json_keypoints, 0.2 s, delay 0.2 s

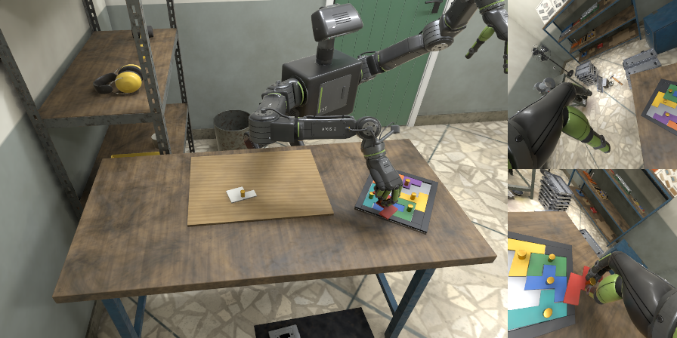R 568 -221 940, 1 -1 -100, 100 -4 1, 5, tips 15 38 123, 23 58 125, 6 58 125, -10 43 56, -22 42 51. L 533 149 1264, 0 -1 -100, -100 0 0, 96, tips 15 12 123, 21 -106 124, 4 -106 125, -13 -107 122, -28 -104 102. Base. Camera 989 -946 1687, -64 41 -64, 54 84 -1
{"right": {"points": [566.2, -219.7, 1059.8, 555.3, -220.2, 939.6, 580.4, -221.4, 940.0], "thumb": [15.2, 37.8, 123.4], "index": [23.4, 58.4, 124.7], "middle": [6.1, 57.5, 124.6], "ring": [-10.1, 43.5, 55.7], "little": [-22.1, 42.2, 50.6]}, "left": {"points": [533.2, 149.5, 1384.1, 474.7, 148.7, 1264.3, 590.7, 148.6, 1263.8], "thumb": [15.1, 12.0, 123.1], "index": [21.1, -105.6, 124.2], "middle": [4.0, -106.2, 125.3], "ring": [-12.5, -106.9, 121.5], "little": [-28.1, -104.4, 102.2]}, "base": [0.0, 0.0, 0.000]}

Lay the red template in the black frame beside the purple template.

{"right": {"points": [555.7, -120.3, 1060.7, 550.3, -115.7, 940.5, 566.3, -127.6, 941.0], "thumb": [15.2, 50.8, 119.4], "index": [21.4, 49.4, 121.7], "middle": [5.8, 50.7, 121.6], "ring": [-10.3, 43.7, 55.6], "little": [-21.7, 42.2, 50.5]}, "left": {"points": [533.3, 151.0, 1384.1, 474.9, 149.9, 1264.3, 590.9, 149.8, 1263.9]}, "base": [-0.1, 0.1, 0.000]}
